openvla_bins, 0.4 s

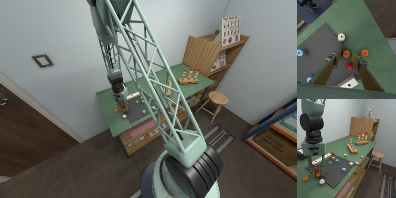R -235 92 948, 0 70 72, -98 -16 15, 46. Camera 785, 0 -69 -72

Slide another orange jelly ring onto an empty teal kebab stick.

128 131 131 128 128 128 67
